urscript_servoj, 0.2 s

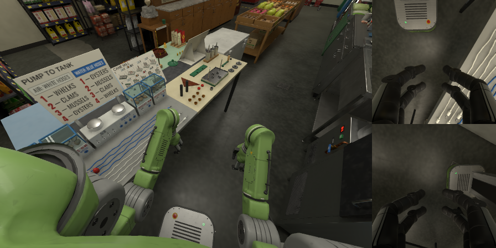R joints -3 -27 62 83 108 162 -70, 411 -175 1001, 0 1 -100, -100 0 0, 30, tips 18 -23 147, 18 23 147, -18 23 146, -18 -23 146. L joints -5 -34 75 73 117 151 29, 410 178 1002, 0 1 -100, 5 100 1, 30, tips 19 23 147, 18 -23 147, -18 -23 146, -18 23 146. Torso joints 820. Base. Camera 94 25 1661, 60 14 -79, 24 -97 1
servoj([-0.0452, -0.4705, 1.0770, 1.4463, 1.8922, 2.8276, -1.2136]) # right
rq_move(194) # right
set_thumb([0.018, -0.023, 0.147]) # right
set_index([0.018, 0.023, 0.147]) # right
set_middle([-0.018, 0.023, 0.146]) # right
set_ring([-0.018, -0.023, 0.146]) # right
servoj([-0.0794, -0.5940, 1.3067, 1.2662, 2.0415, 2.6302, 0.5039]) # left
rq_move(194) # left
set_thumb([0.019, 0.023, 0.147]) # left
set_index([0.018, -0.023, 0.147]) # left
set_middle([-0.018, -0.023, 0.146]) # left
set_ring([-0.018, 0.023, 0.146]) # left
set_torso([0.820])
set_base([0.000, 0.000, 0.0000])

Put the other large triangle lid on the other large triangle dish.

servoj([-0.0215, -0.4318, 1.0502, 1.4233, 1.9128, 2.8139, -1.2217]) # right
rq_move(195) # right
set_index([0.018, 0.023, 0.146]) # right
servoj([-0.0998, -0.5526, 1.2936, 1.2298, 2.0343, 2.6315, 0.5216]) # left
set_index([0.018, -0.024, 0.147]) # left
set_base([0.044, -0.037, 0.0777])
